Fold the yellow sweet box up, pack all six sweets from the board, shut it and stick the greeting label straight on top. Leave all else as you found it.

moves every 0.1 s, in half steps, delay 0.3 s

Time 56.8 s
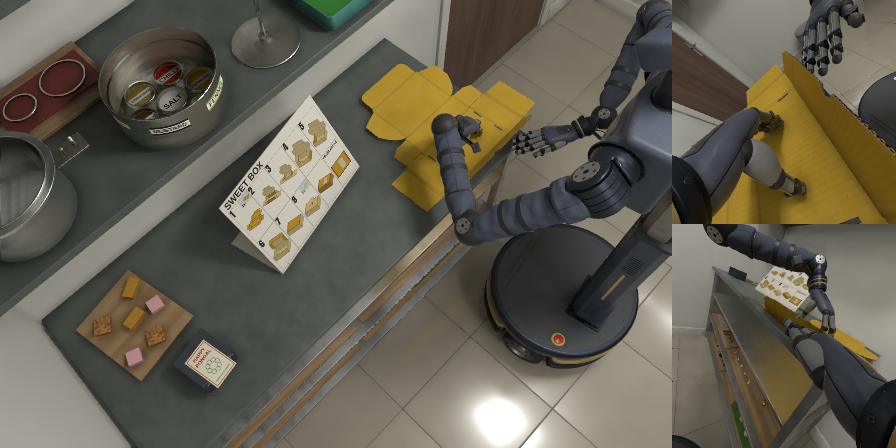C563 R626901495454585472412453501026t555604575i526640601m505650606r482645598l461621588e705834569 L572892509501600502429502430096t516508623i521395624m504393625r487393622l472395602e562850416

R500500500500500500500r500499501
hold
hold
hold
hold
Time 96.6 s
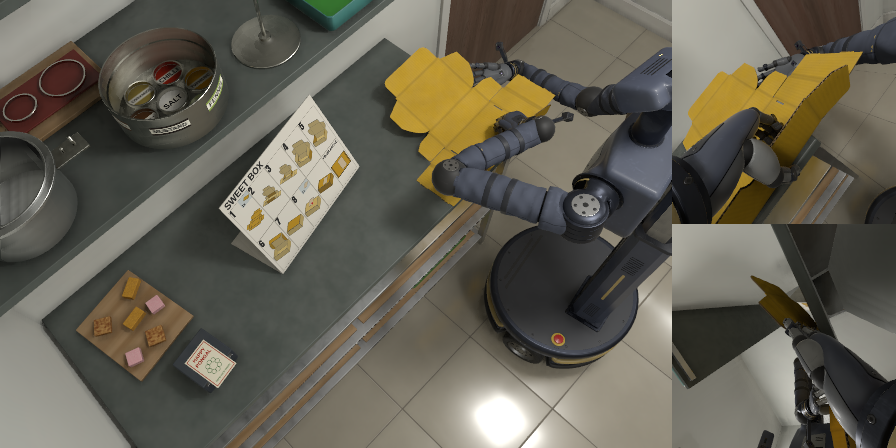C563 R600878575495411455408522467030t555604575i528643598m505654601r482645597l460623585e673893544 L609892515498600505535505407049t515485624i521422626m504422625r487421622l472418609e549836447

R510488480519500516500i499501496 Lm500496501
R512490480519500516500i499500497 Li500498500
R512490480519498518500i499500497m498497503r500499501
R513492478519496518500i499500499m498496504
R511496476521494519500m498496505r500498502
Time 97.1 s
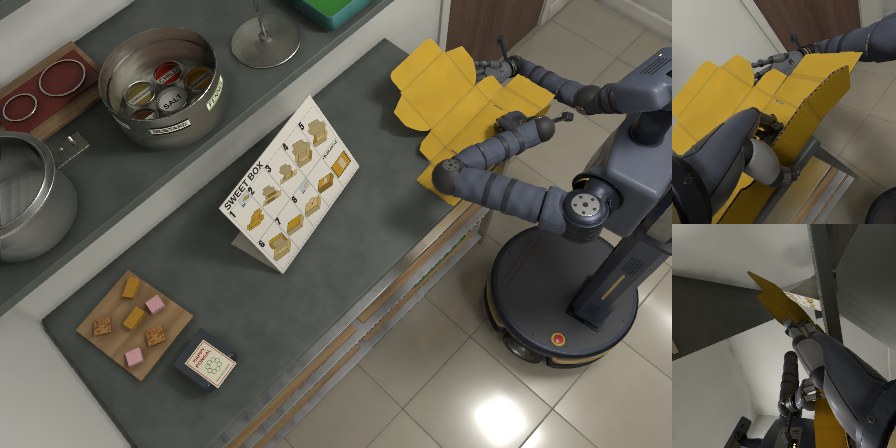C563 R602875570505419441406515471032t555604575i527645593m505656599r483646596l460623585e672892545 L609892515498600505535505407049t515485624i521422625m504422625r487421622l472418609e549836447

R511498476520494521500i500499504m497497504 Li500498500
R511498476520494521500i501498505m497496505r499497503 Lm500495502
R511500476521492519500m497495506 Li501497500
R511502476521492519500i500499502m498495506e499486514
R509504477521494519500i499499502m498495506r498497503e508482522
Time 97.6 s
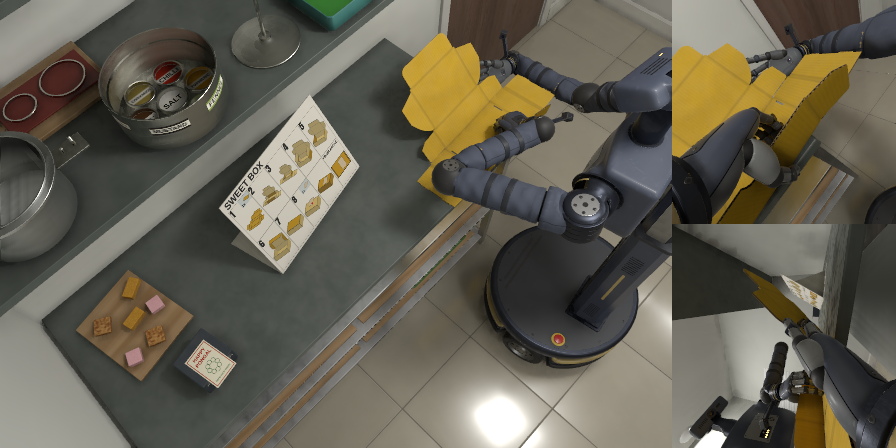C563 R606875564519434427404504471032t557603575i527645594m504655600r483646596l460623585e670890546 L609892515498600505535505407048t515485624i521422625m504422625r487421622l472418609e549836447

R509504477521494517500t497501499i499499502r498497503e510482522 Lm500494502
R509504477521494517500t497502499i499498503r499498502e508484520 Lm500493502
R507506475523492517500t496502500m498496504r499499502
R509506477523492515500m498497503e506488518 Lm501492502
R508506481523494515500t497501500m499497503r500498503
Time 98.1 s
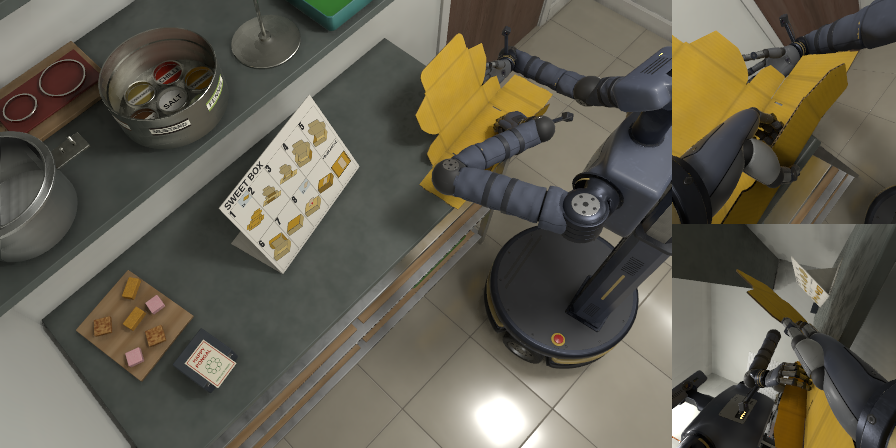C563 R609876557531457415405493469031t558603574i527644596m504653602r482644598l460623585e672887551 L609892515498600505535505407048t515485624i521421625m504423625r487421622l472418609e549836447

R512508484525494516500t497501500m499497503r500499502e508488518 Li500498501m501491503
R510508484526492514500r500499501
R508508483526492514500t493502500r500498502 Lt499500500i500498501m500491502
R506506483526494514500m499498502r500497503 Lm500491502
R505506485522494511500t492503501r500499500e510492510 Lt499499500
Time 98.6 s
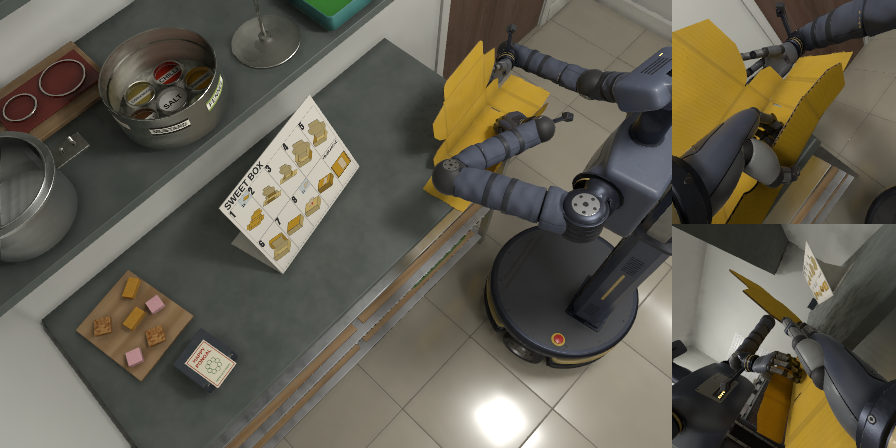C563 R612879553538481409407486465030t560603574i527643597m504652603r482644599l460623585e675884555 L609892515498600505536505407049t516486624i521421626m504422625r487421622l472418609e549836447

R505506487517494508500t490503501m500498501
Rt493502501i501500500m500499501
R500502492t491503501m500498502r500499501 Lt499498500
Rm501499502r500498502 Li501499500m500495502
Rm501498502 Li501500500m500497501r500502500l500503500
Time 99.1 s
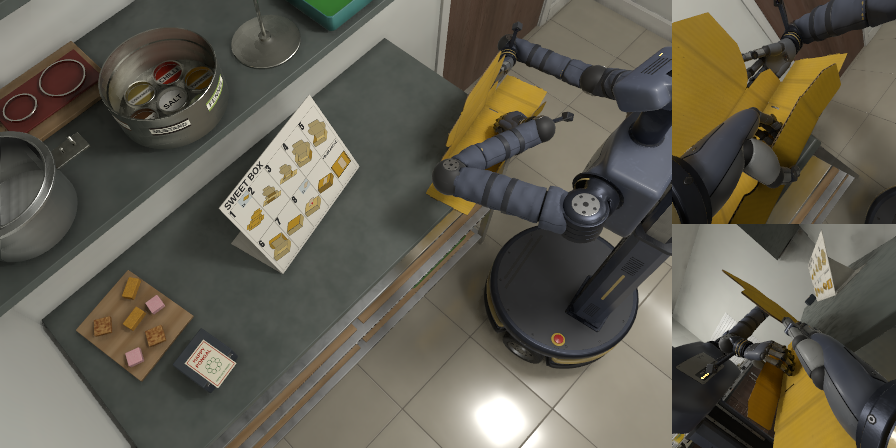C563 R613880552539496408409483462029t557604574i526643597m503652603r482644598l460623585e677883556 L609892515498600505536505407052t515486624i520421626m504419626r487421622l472418609e549836447

Rt492502500i500500499 Lt500494500i500503500m500501500r500505500l500505500
Rt492502500m500499501r501498503 Lt501489499i500506499m500503499r500504500
Rt494501500i499500500m500498502 Lt501487498i500507499m500504499
Rt497501500i500500501r500499502
Rt499500500m501498502r500500501l500499501 Lt500490499i500506500m500502500r500501500
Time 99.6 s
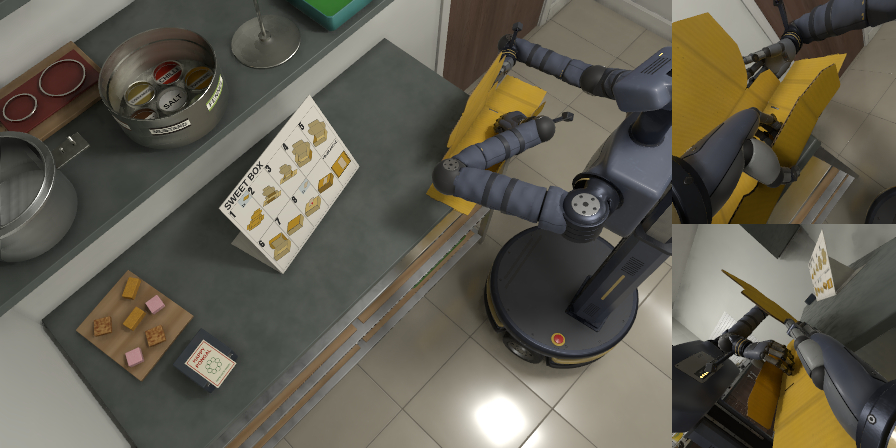C563 R613880551539496408409483462028t552605574i527643596m504652602r482644598l460623585e677883556 L609892515498600505536505407051t515486625i521421625m504419625r487425622l472423609e549836447

R497502493506492501500m501499501 Lt500493499i500505500m500499500
R495502495509490504500e487482512 Lt499495500i501504500m500499501
R493504496513488507500i500501499m500499502r500496504e485470521 Lt499496500i501503500m500498501
R493506496516488512500i500500499r500499501e484466525 Lt499497500
R495508493519488514500r500497503 Lt499497500i501502501
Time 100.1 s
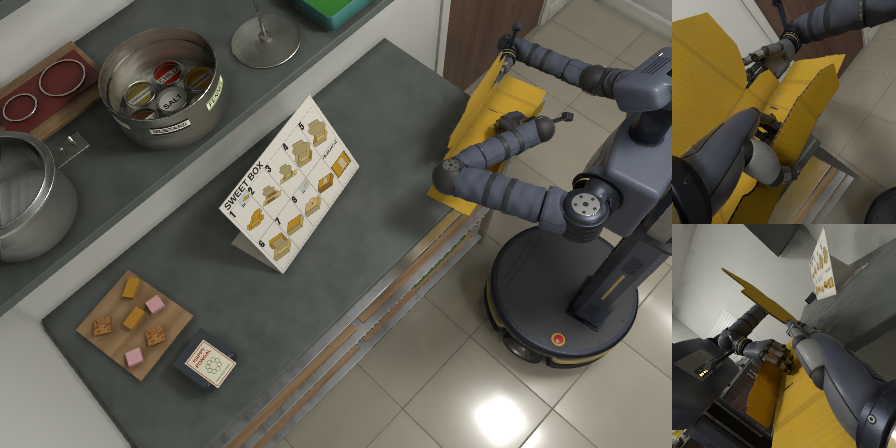C563 R613881551541499409410482459029t551605574i527644596m505653602r483645598l460623585e676882557 L609892515498600505536505407049t516485624i520421625m504422624r487426622l472423609e549836447

R497510487519490514500i500500499r500499500
R500510482519492516500t500500501i499499502l500501500 Lt498497500
R500510480519492516500r499500499e508492510 Li502500500
R502510482521492517500t501500501 L502514498t498497499m500498500
R502510482521492515500t504499500i500499500r500499502l500498502e510488512
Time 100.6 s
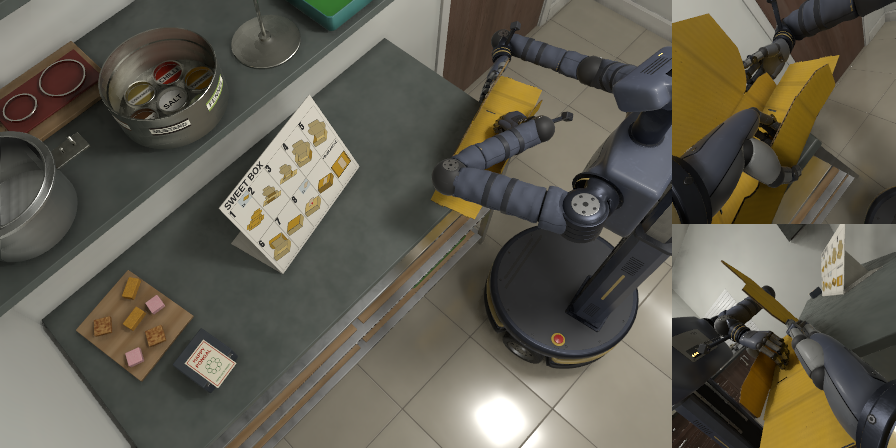C563 R612884550545520413416476451029t551605575i527645595m505654602r483645597l460623585e674877561 L608892515498600505536505407050t517487625i519423625m504421625r487426622l472423609e549836447

R502512482521492515500m499499502r500499502l500497503 Lt498494499i501500500
R501512484521492515500t507498499i500500499l500498502 Lt499490500i501501501m500499501
R504514482523492515500i500499501m498498502r499499501l499500499 Lt499487499i501502501m500500501
R504514482523492515500t503499499m498496504l499500499e512490509 Lt499486499
R503514484523490515500t503499499m498497503e513482515 Lt499487499
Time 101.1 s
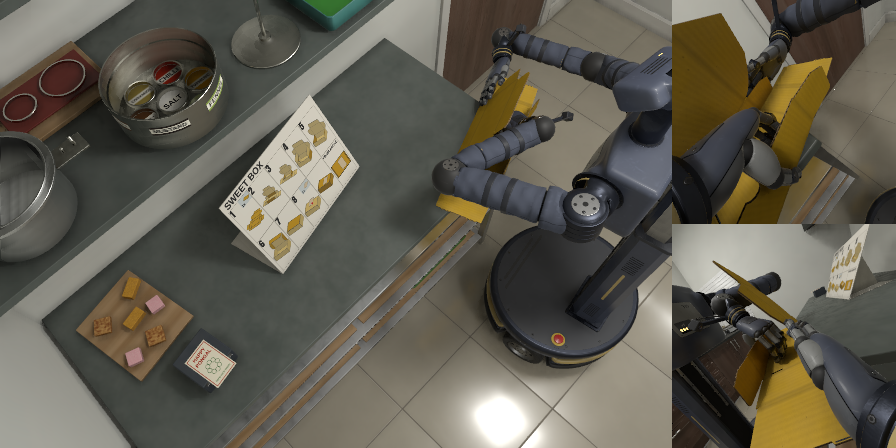C563 R612887549543537418421472446030t555604575i527644595m505654602r483645597l461623585e677875563 L608892515498600505536506407051t517489624i520424624m504422624r487426622l472423609e549836447

R503514484524490513500t501500499m498498502 Lt499490499i501500501m501498501
R503514484526490514500i499498503m498497503r499498502l500500501 Lt498491499i501498501m501497501
R503514486526488514500t500501499i500496506m498496504 Lt498492500
R504514489522488511500t500501498i501494507 Lt498493500
R503510488517490508500i502495507r501498502 Li502496501m500497501
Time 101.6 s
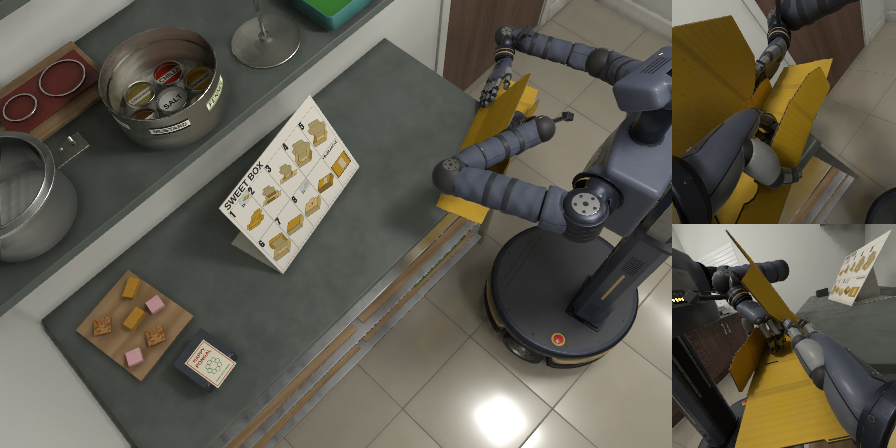C563 R613890548537556425427468440034t556603575i526647592m504655599r482645597l460623585e681873565 L609892515498600505536505407050t517489625i519427625m504424624r487426622l472423609e549836447

R503508488t501501498i503494507m501496505r501499501
R505508495508494500500i503494507m501496505r501501499
R505508495i504492508m502496504 Lt499495499
Rt501499501m502497503
Rt502499501i504493508 Lt499496500
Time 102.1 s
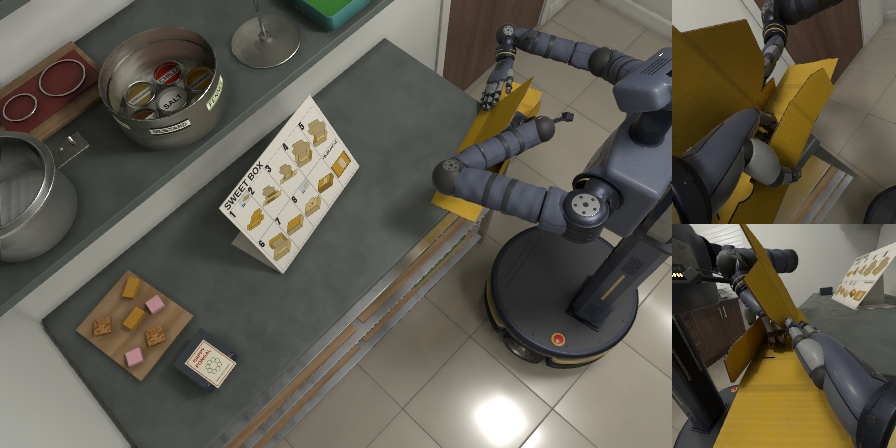C563 R613892548534565432431469435029t556605573i525646594m503653603r482644598l460623585e682873566 L609892515499600505536505407049t516488625i520427625m505421625r487426622l472423609e549836447

Rt501499502
R505506497i504493508m502498502
R505504497499494494500t500499502i504492508m502498503 Li501495501
R503502497494494489500m502498503 Li501496501
R500498498487496485500m501499502 Lt499494499
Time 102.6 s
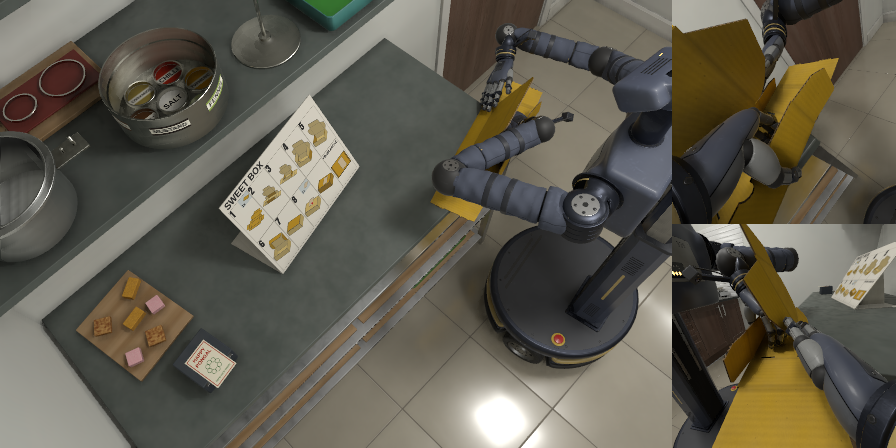C563 R613892548534565432430469435029t557604574i526644596m504652603r482645597l460623585e682873566 L609892515499600505535505407050t516488625i520427625m505421625r487426622l472423609e549836447

R500494502481498482500t501499501i504494507m501499501
R499492504480498479500t501500500i504494506
R499490504480498477500t499501499i503495505 Lt499496500
R497488503478500477500i502495504m500501499
R495490503478500479500i501497502m499502497 Lt499497500
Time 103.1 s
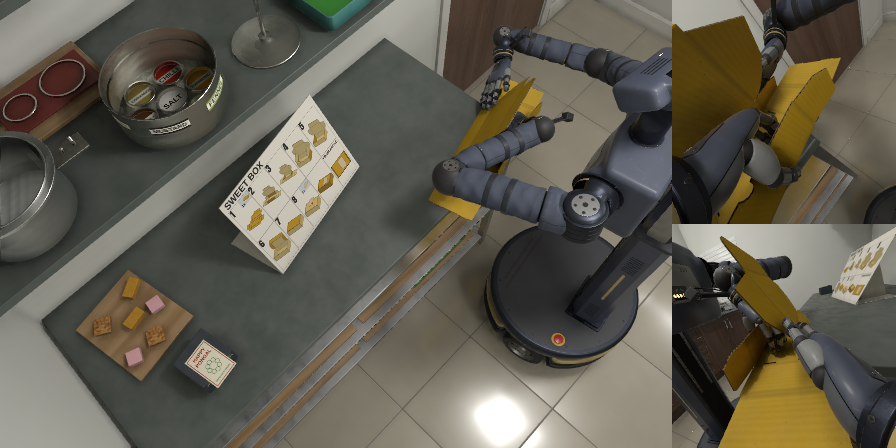C563 R613889548542549424426470440029t558603575i528641600m505651605r482645597l460623585e678873565 L609892515499600505535505407049t516487624i521426625m505420625r487426622l472423609e549836447

R493488505480502479500i500498502m499502497
R492488509480502477500t501500500i500501499
R492486510481502475500i499502498e488496499
R492488509481504475500i499502498
R492488510480504477500i499502499
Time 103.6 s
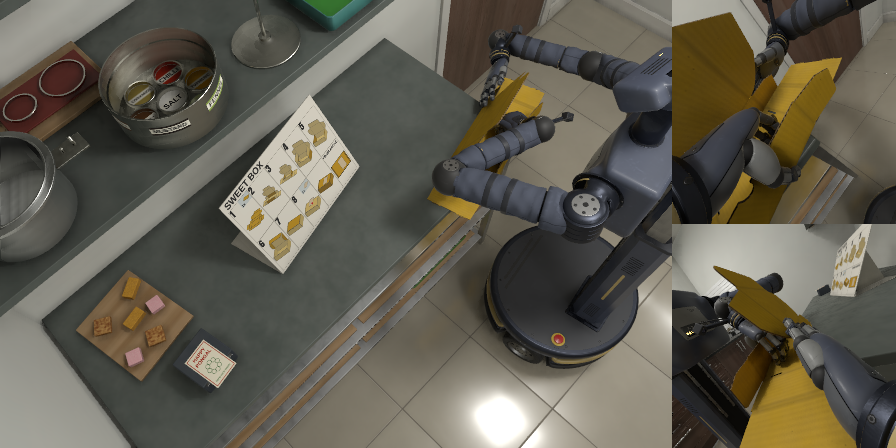C563 R612885548548524416419474446027t556604574i529639602m505653602r482645597l460623585e673874563 L609892515499600505535505407049t516487625i521426625m505420625r487426622l472423609e549836447

R492488509478504477500t499500500i499501499
R490490510478504479500i499501500
R490492510478504479500
R487492512478504479500 Lt499498500
R487492512477504481500i500499501
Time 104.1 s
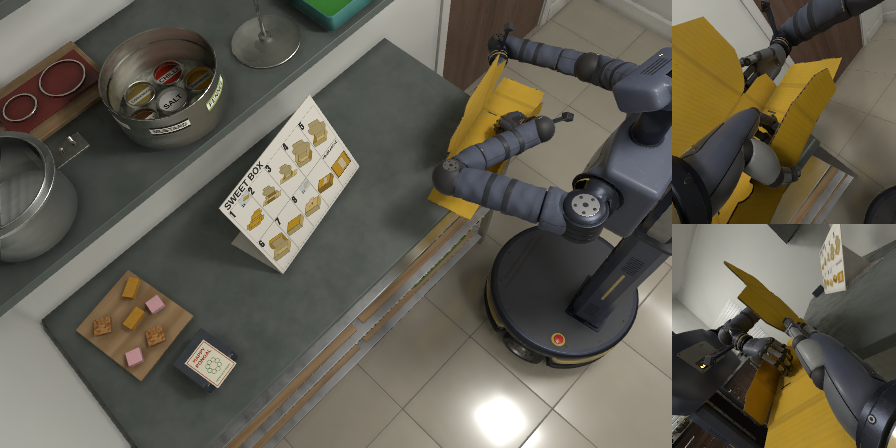C563 R609880551547497412413483454029t556604574i527643598m505653602r482645597l460623585e671875562 L609892515499600505535505407049t516487625i521426625m505420625r487426622l472423609e549836447

R489492512477504481500i500498502
R491494512476504479500
R490496516478504479500i500500499
R491496523478504477500
R493494525480504477500i500501498
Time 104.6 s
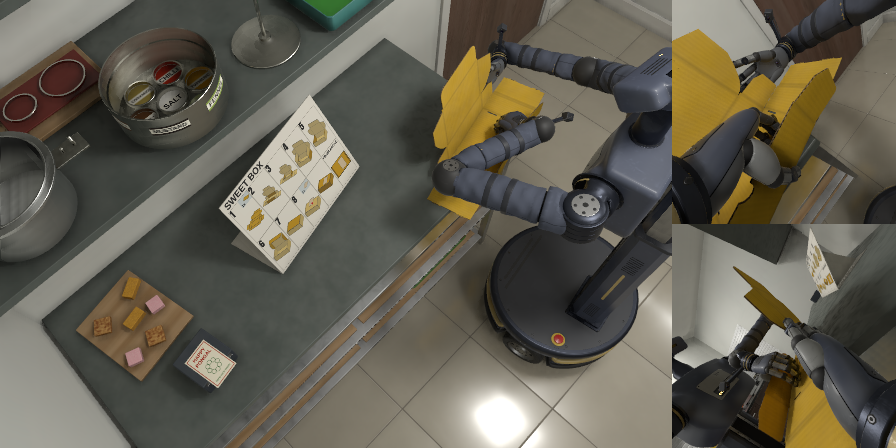C563 R606877554541470414409490460029t556604574i526642599m505653602r482645597l460623585e670877560 L609892515499600505535505407049t516487625i521426625m505420625r487426622l472423609e549836447

R493496523482506480500i500501499
R498496520493506486500
R504498517506504493500
R509498516518504502500
R512498513525504507500
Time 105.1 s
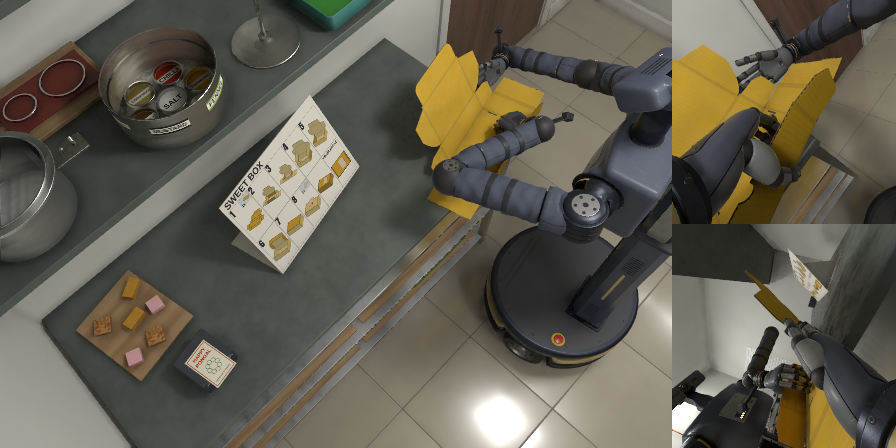C563 R604874559530451418406501465030t556604574i527643596m505653602r482645597l460623585e672878559 L609892515499600505535505407049t516487625i521426625m505420625r487426622l472423609e549836447

R512496511529502508500
R512496511531502509500
R514496511531504509500
R514498509529504510500
R514496509529502510500
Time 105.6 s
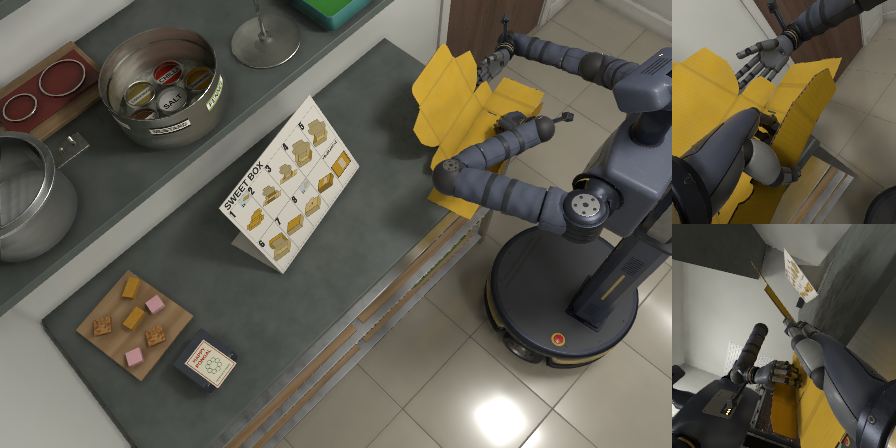C563 R607874562529472408405505469030t556604574i526644596m505653602r482645597l460623585e676874564 L609892515499600505535505407049t516487625i521426625m505420625r487426622l472423609e549836447

R512496509529502508500
R512496511529504508500
R514496511529504508500
R514496509529504508500
R515496507529504508500e534478515
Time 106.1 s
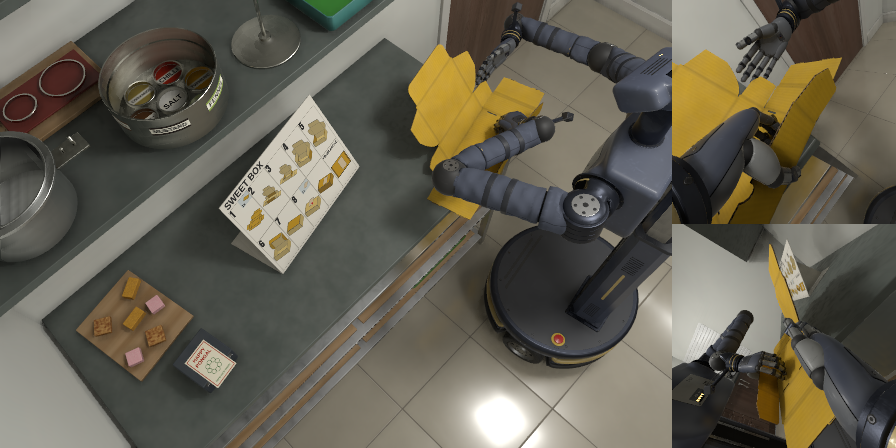C563 R611874564527500404404505473030t556604574i526643597m505653602r482645597l460623585e682869568 L609892515499600505535505407049t516487625i521426625m505420625r487426622l472423609e549836447

R515498507529502508500
R514498509529502510500
R512498509529504510500
R512498509527504508500
R511498506523502507500
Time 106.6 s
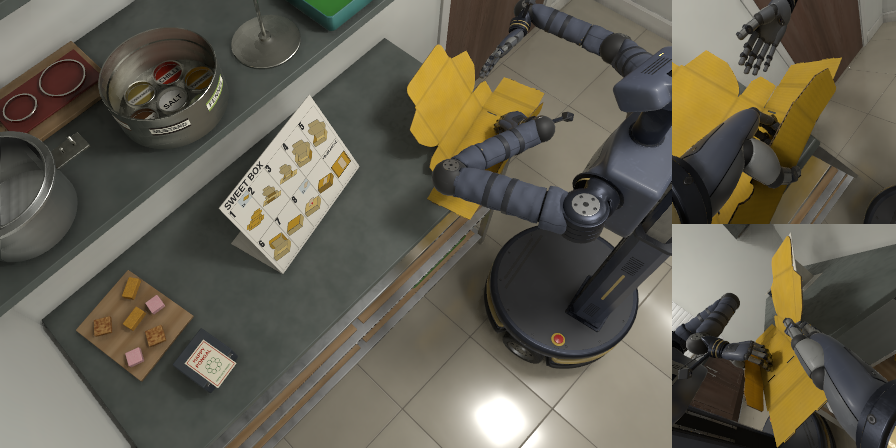C563 R615874566524528407403504477030t556604574i526643597m505653602r482645597l460623585e691864571 L609892515499600505535505407049t516487625i521426625m505420625r487426622l472423609e549836447

R507498504517502506500
R503498503
hold
hold
hold
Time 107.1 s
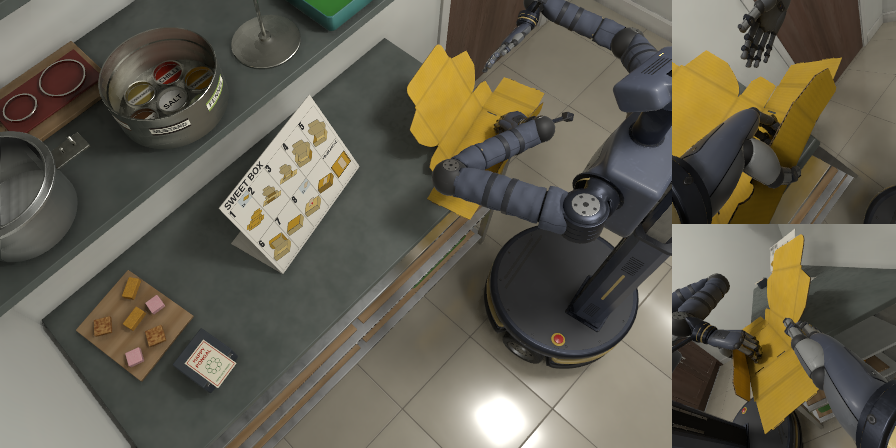C563 R618874567519546413402502479030t556604574i526643597m505653602r482645597l460623585e697861573 L609892515499600505535505407049t516487625i521426625m505420625r487426622l472423609e549836447

L498510500t500488499i500501500m500502500
L498506500t501474495i500508499m500505499
L498498500t502461489i500515497m500510498
L498492500498498500500t502460487i500518496m500509498
L502490498503490503500t502475490i500515496m500511498r500502500l500502500
L509492496507482506500t499495499i500509498m500507500r500509500l500510500
L511496496509476508500t498503503i500506499m500504501r500510500l500510500e521506537
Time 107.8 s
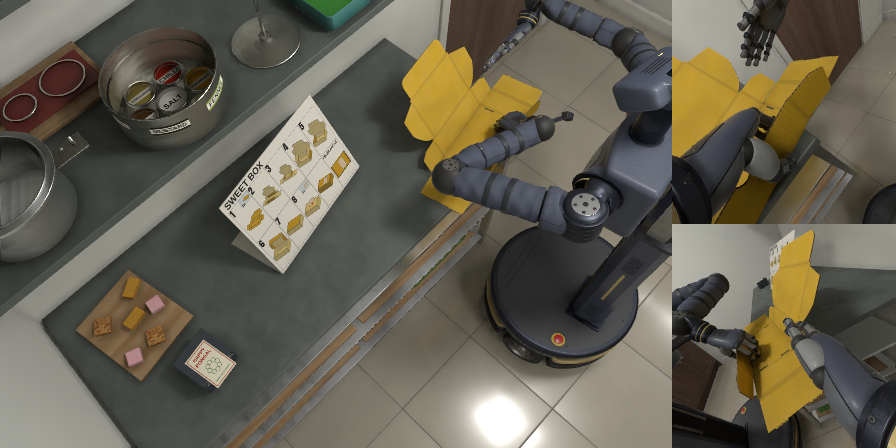C563 R618874567519546413402502480030t556604574i526643597m505653602r482645597l460623585e697861573 L609892515499600504536504407008t518455617i521437623m505429623r487426622l472423609e549836447

R500502500 L511498496510474508500t498505503i499506499r500509500l500509500
L511498496510476508500t499505503i500504500r500505500l500505500
L511498494510476508500t499505502i500501501m500500501r500504500l500504500
L511498494510474508500t499505502i500498501
L511498496510474508500t499505502i500499501r500502500l500502500
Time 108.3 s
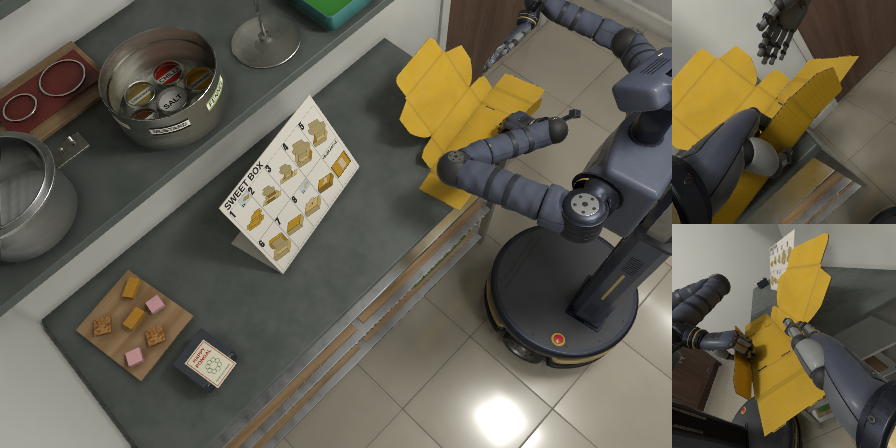C563 R618874567519546413402502479030t556604574i526643597m505653602r482645597l460623585e697862573 L611890514491599511554514417006t516459621i521440623m505436624r487437622l472435609e554838455

L511500498509474508500t499515502i500491501m499495501r500490500l500491500e534510540
L511500498509476506500i500491501r500490500e536486542
L511504496507482506500l500492500e532466542
L507506497505486505500e527458536
L500508498503492503500
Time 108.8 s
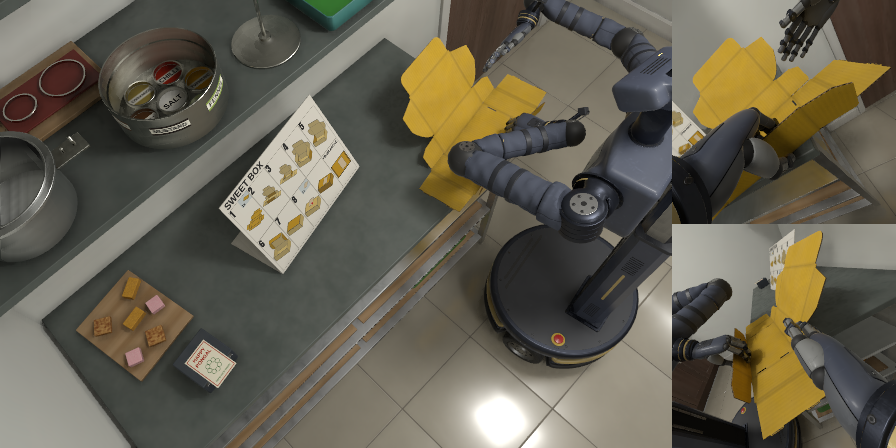C563 R618874567519546413402502479030t556604574i526643597m505653602r482645597l460623585e697861573 L613890513481597517570526434026t515473624i521432625m504432625r487432622l472431609e563840466

L500508500
hold
hold
hold
Lt500497501i500505500m500504500r500505500l500504500
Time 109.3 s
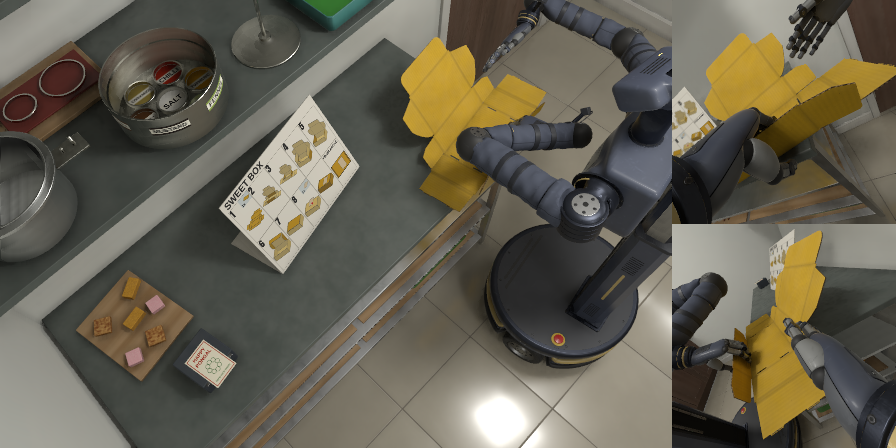C563 R618874567519546413402502479030t556604574i526643597m505653602r482645597l460623585e697862573 L614891513478596519574529439031t515477624i521430626m504431625r487430622l472428609e567836471

Lt500496501m500505500l500505500
Lt500495500i500506500m500505500r500506500l500505500
Lt500494500i500506500m500505500r500506500l500506500
Lt500494500i500506500m500505500r500506500l500506500
Li500501500m500506500r500506500l500506500
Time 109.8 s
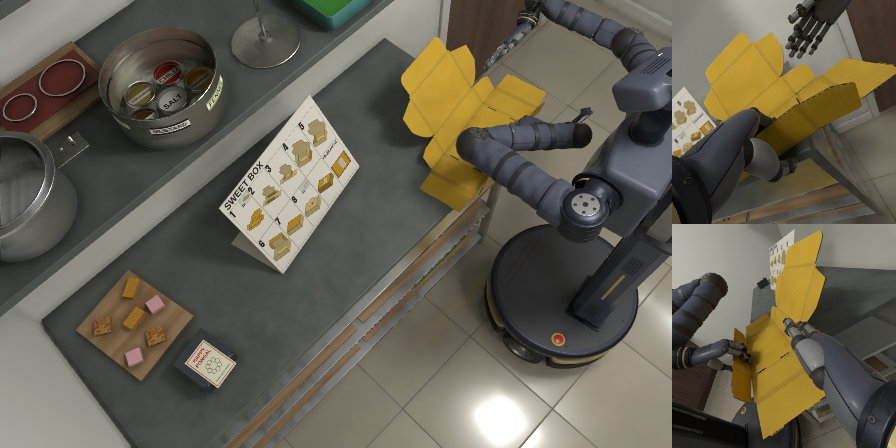C563 R618874567519546413402502479030t556604574i526643597m505653602r482645597l460623585e697862573 L614891513478596519574529439023t515473625i521435626m504435625r487435622l472433609e567836471

Lt500495500m500506500r500506500l500506500
Lt500495500m500506500r500504500l500506500
Lt500494500m500500499r500500499l500506500
Lt500494500l501505500
Lt500494500
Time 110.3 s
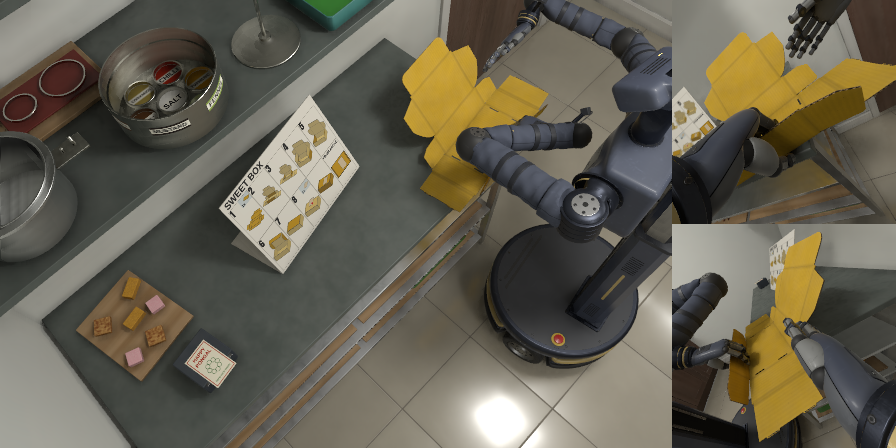C563 R618874567519546413402502479030t556604574i526643597m505653602r482645597l460623585e697862573 L614891513478596519574529439009t515464625i521437626m504444626r487444622l472443610e567836471

Lt500496498i500504499m500502500l501500499
Lt502482492i500511496m501506498r501501500
Lt504470484i499518493m501510496r501503499
L498500500t505466480i499517492m501511495r501504499l500502499
Lt504468482i499516493
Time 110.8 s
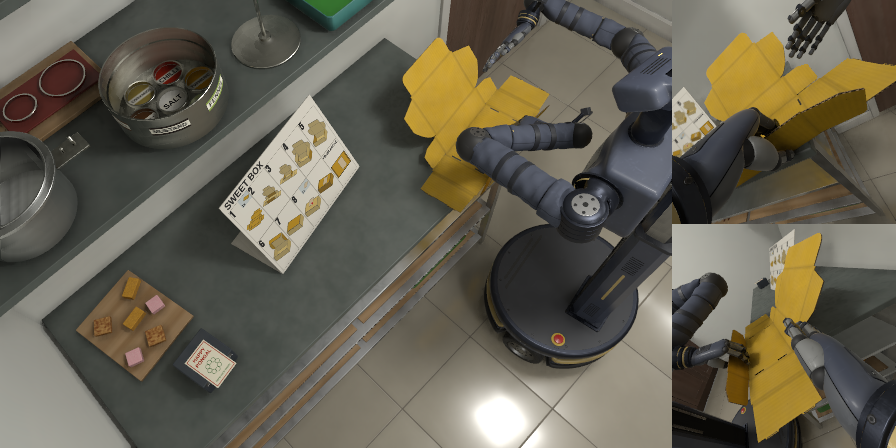C563 R618874567519546413402502479030t556604574i526643597m505653602r482645597l460623585e697862573 L614891513478596519574529439000t516458624i521442624m504444625r487442621l473445609e567836471

Lt504469482r500503499
hold
Li500517493r500503499
hold
Le510468512
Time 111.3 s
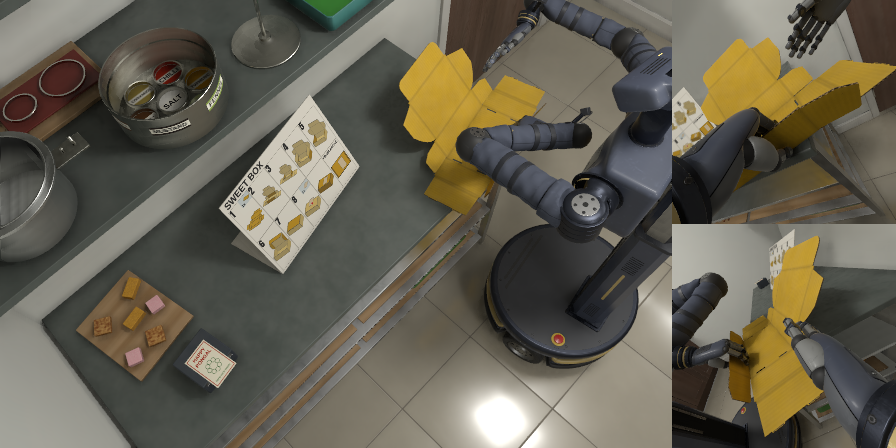C563 R618874567519546413402502479030t556604574i526643597m505653602r482645597l460623585e697862573 L614891513478596519574529439000t516455623i521443624m504444625r488445621l472446608e567836470

Le518434520
Re502496500 Le529404529
L502498500e535408526
Le537420520
Le543418517
Le548422514
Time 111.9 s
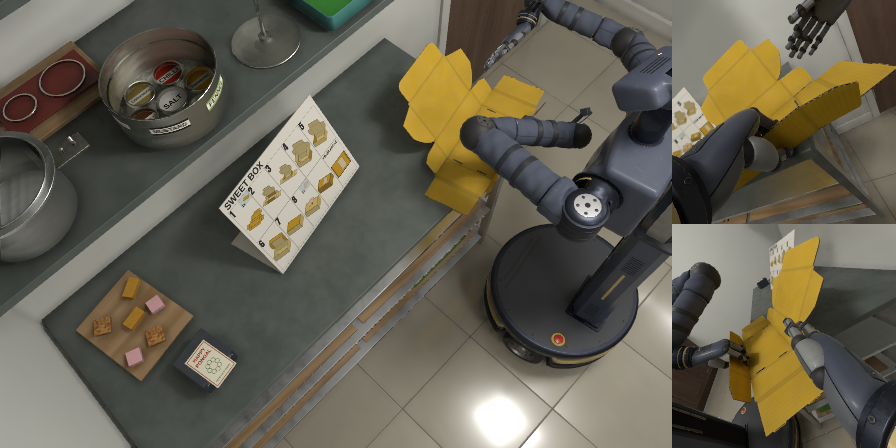C563 R618874567519546413402502479030t556604574i526643597m505653602r482645597l460623585e697861573 L614892513478596519574529439000t517455623i522443624m504444625r488445621l473446608e572820475

Le555424512
Le549438508
Lt502470483m500511495l501501500
hold
hold
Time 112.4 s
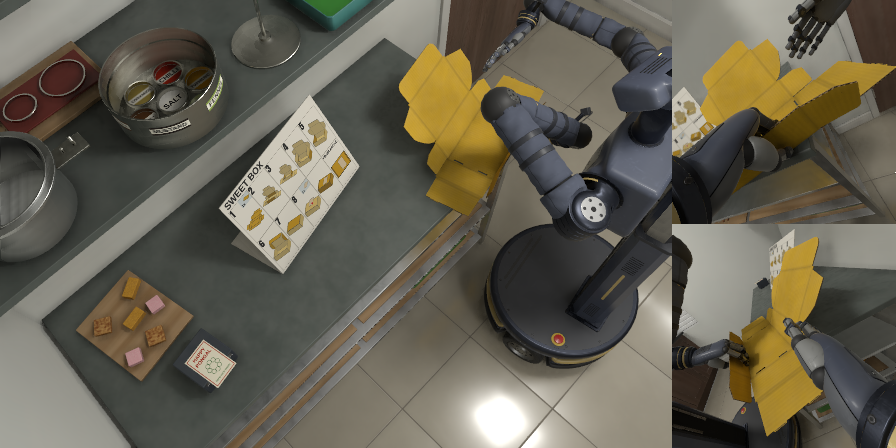C563 R618874567519546413402502479030t556604574i526643597m505653602r482645597l460623585e697861573 L614891513478596519574529439000t517455623i522443624m504444625r488445621l473446608e585800478

hold
hold
R500500502495500497500
R494502507485500493500
R492504510475502491500
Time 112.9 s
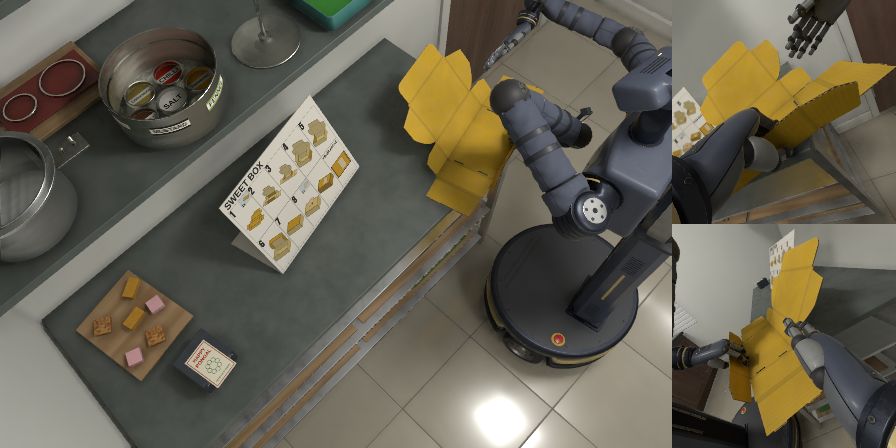C563 R618874567519546413402502479030t556604574i526643597m505653602r482645597l460623585e697861573 L614891513478596519574529439000t516455623i522443624m503445625r488445621l473446609e585799479

R489506512470502487500
R489506514466502487500
R489506514466502487500
R491506512466502487500
R491506512466502487500 Li498518492m502511494
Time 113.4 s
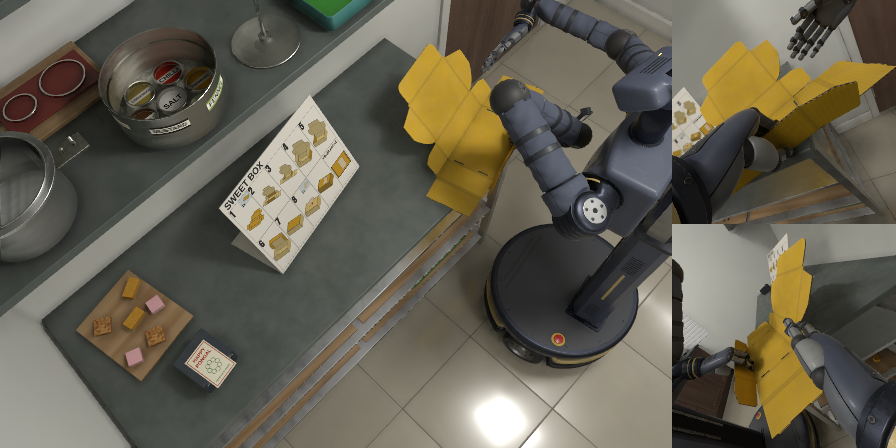C563 R616874570521527406402506480030t556604574i526643597m505653602r482645597l460623585e690864572 L614891513478596519574529439000t516455623i522443624m503445625r488445621l473446609e585799479

R489506512466502487500
R487506512466502487500
R489506512466502487500
R492506510466502487500
R492506510466502487500
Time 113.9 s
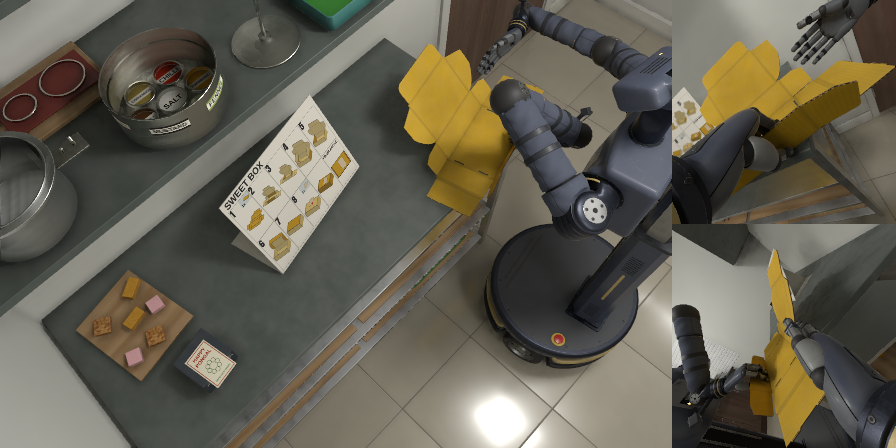C563 R613875573520493402403511479030t556604574i526643597m505653602r482645597l460623585e680867569 L614891513478596519574529439000t517456623i524443624m506445624r488446621l474447608e585799479

R492506510466502487500
R492504510466502487500e477506491
R490504508466500487500 Lt500470483i495518491r500503499
R490504508466502489500e486508491
R490506508466502487500
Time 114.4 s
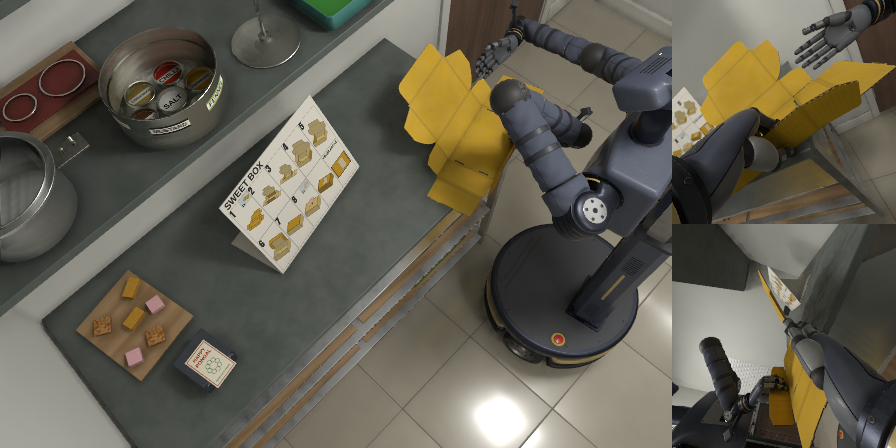C563 R611875577515460410404516477030t556604574i526643597m505653602r482645597l460623585e673870566 L614891513478596519574529439000t518456623i524443624m506445624r488446621l474447608e585799479

R488504499472500488500 Li504517492l499500500
R481500486479500491500e516534483
R476496470491500494500 L498500498
R474494458499498496500e521534480
R473492455502498498500
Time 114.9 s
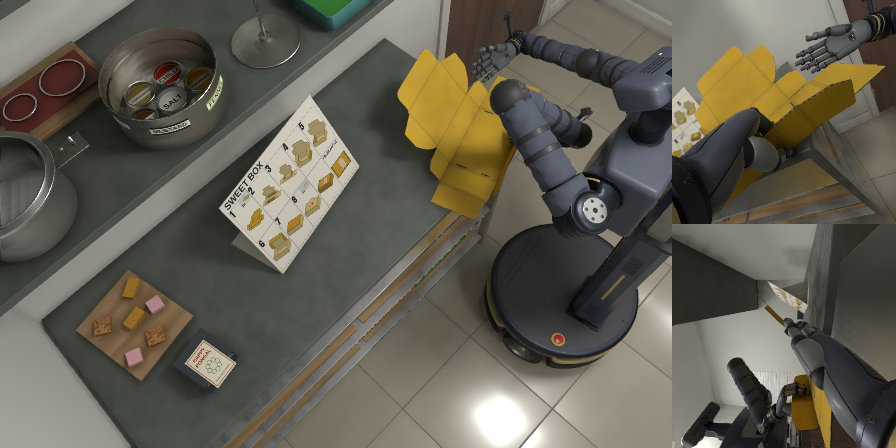C563 R607875578509435425406519472030t556604574i526643597m505653602r482645597l460623585e672874562 L614891513478596519574529439000t517455623i521443624m505445624r488447620l473447608e585800479

R475494456504498501500e504524480 L502500500
R481494463508494502500
R489494473511492504500e490506492 Lt498470483i495518491
R497494487 L500500500
R499498494
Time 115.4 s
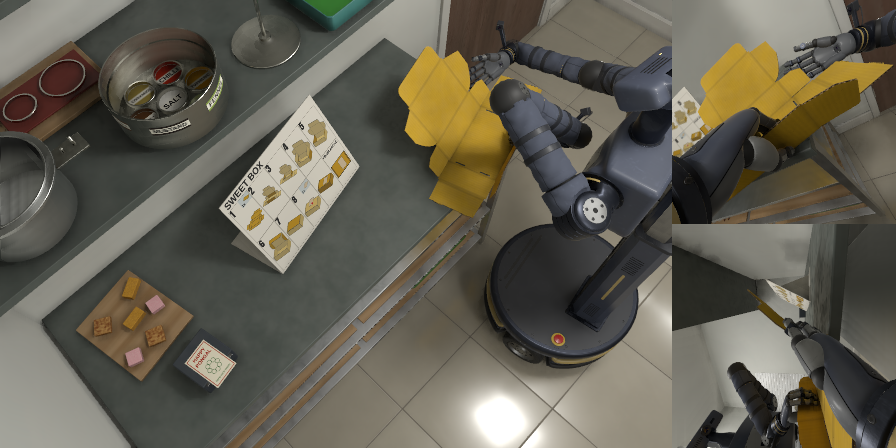C563 R600873567510435425407521470030t556604574i526643597m505653602r482645597l460623585e675881558 L614891513478596519574529439000t519456623i525444624m506445624r488447620l473447608e585800479

hold
hold
R498500500 L498500500
hold
R497498493503498503500 Lt500471484i503518492
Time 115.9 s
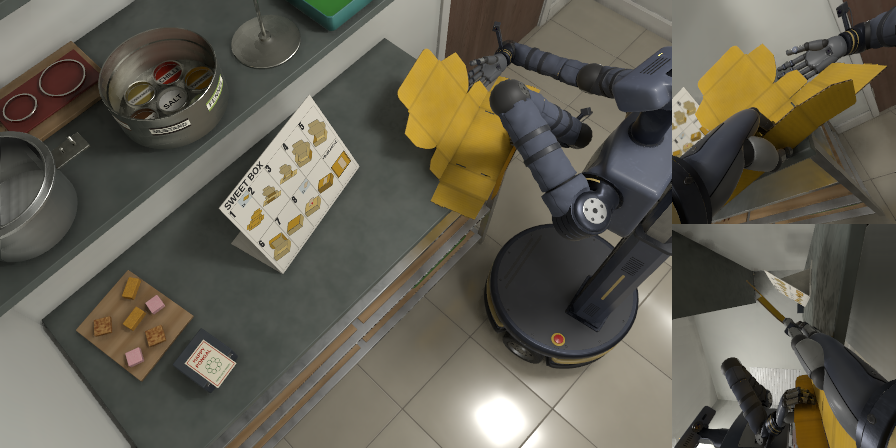C563 R600873565513438423407520469030t556604574i526643597m505653602r482645597l460623585e674881557 L614891513478596519574529439000t516455623i517443624m505445624r488447620l473447608e585800478

R497494485509494506500
R495490476513492507500
R495492474516490510500
R498494473520488512500
R500496473521486515500
R502498474523484515500
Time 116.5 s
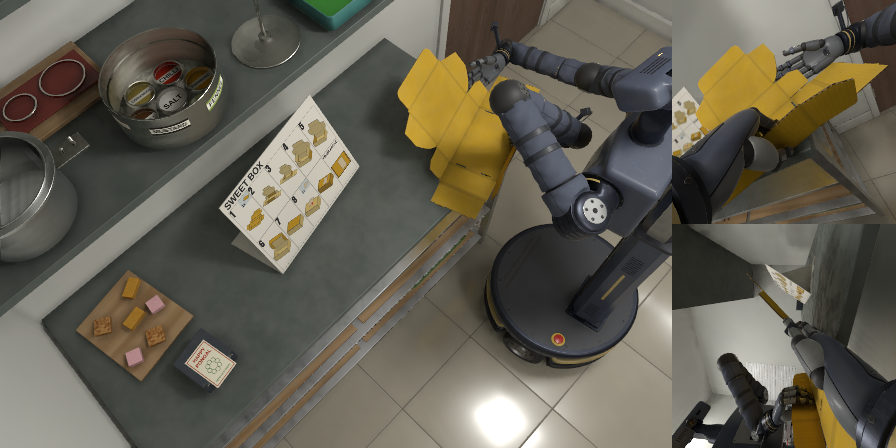C563 R599872561519444419408519466030t556604574i526644596m505653602r482645597l460623585e671880558 L614891513478596519574529439000t518456623i523443624m506445624r488447620l473447608e585800478

R502496474526486512500
R504494472530488511500
R505492475532488511500t499500500 Lt497471483m499511494r501502499
R505494475532488511500
R505498475532488513500t501500501
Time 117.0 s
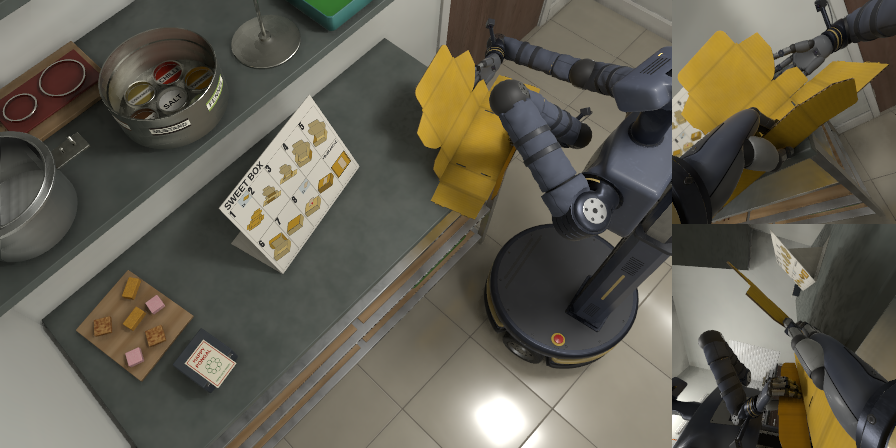C563 R600872553536469412411517458030t556604574i527644596m505653602r482645597l460623585e668876559 L614892513478596519574529439000t518456623i523443624m506445624r488447620l473447608e585800478

R509502475529490516500t502499501
R511504478527490518500
R512506480524492520500t499501501
R515510487520492523500e516492512
R516514491517492524500e521486517
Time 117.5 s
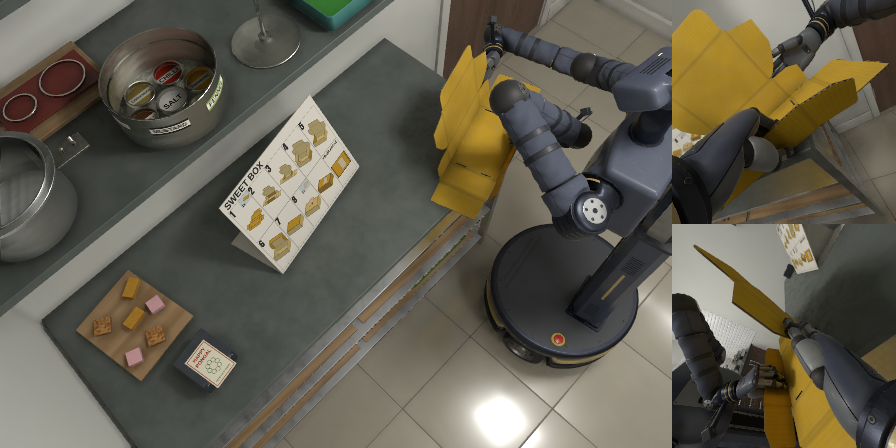C563 R602873547547499412413518454030t557603574i527643597m505653602r482645597l460623585e669874562 L614892513478596519574529439000t517456623i523443624m504446624r488447620l473447608e585800478

R518514494517492526500
R518514494519492527500t498501500
R518516492519492525500t501500500
R516518491517492524500t500500501
R514520493517492526500m500499502
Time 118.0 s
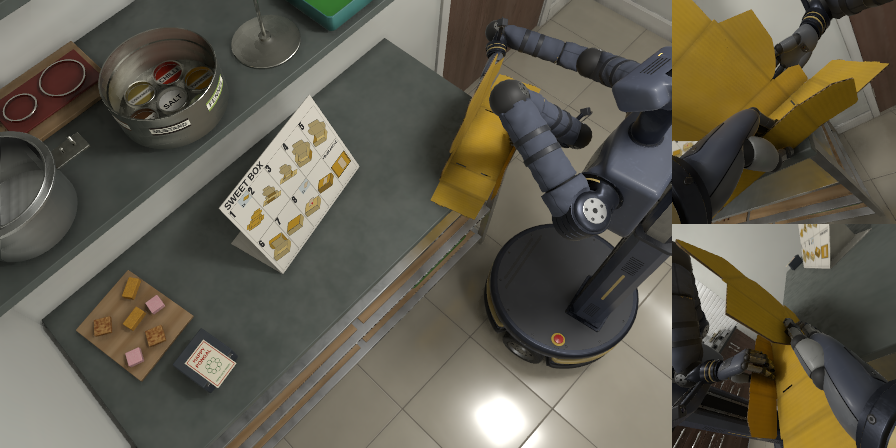C563 R606877545550523417414508450030t555604574i527644596m505653602r482645597l460623585e674872565 L614892513478596519574529439000t517456623i523443624m504446624r488447620l473447608e585800478

R513520495517492526500t499500500 Lt496471484i497519491m501510495r500501500
R513520495517492526500t501500499i501499501m500499502
R513518495515492524500t501500499e522500505
R509514496512494519500i501499502m500499501
R507510497508496510500m500500499
